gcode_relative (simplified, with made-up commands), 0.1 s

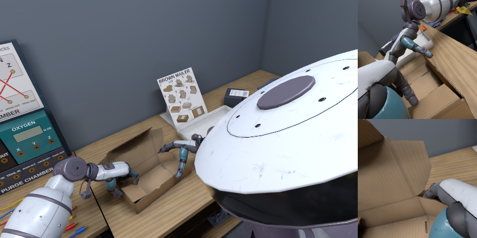R 670 -113 56, 2 76 -65, 99 -11 -10, 119, tips 21 -28 143, 29 147 142, 6 146 144. L 660 88 73, 1 -18 -98, -6 98 -18, 32, tips 21 -21 153, 22 -94 155, 9 -54 93. Base. Camera 16 202 808, 70 -42 -57, -56 -82 -9

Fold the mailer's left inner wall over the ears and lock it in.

T2 G91 G1 X0.2 Y0.8 Z0.1 A0.3 B0.1 C0.5 S30.3
T2 M100 (thumb) 0.1 1.3 0.8
T2 M100 (index) 0.0 1.7 0.0
